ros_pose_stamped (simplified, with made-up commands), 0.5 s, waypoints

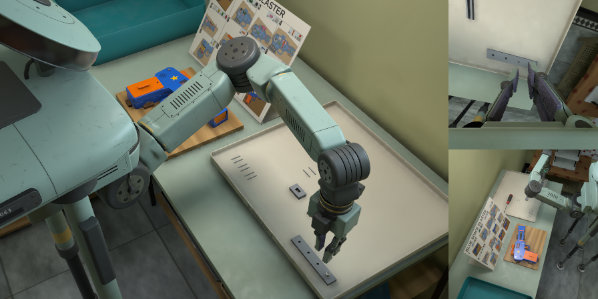R 492 -365 93, 0 1 -100, 10 -99 -1, 17. Base. Camera -41 -734 1004, 43 56 -71, 78 -62 -3
pose: {position: {x: 0.4916, y: -0.3652, z: 0.0926}, orientation: {x: -0.999, y: -0.050, z: 0.001, w: 0.006}}
gripper: {position: 0.0173}
base: {forward: 0.0000, left: 0.0000, turn_left: 0.000}

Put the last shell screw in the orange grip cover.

pose: {position: {x: 0.4928, y: -0.3837, z: 0.0691}, orientation: {x: -0.999, y: -0.053, z: -0.001, w: 0.003}}
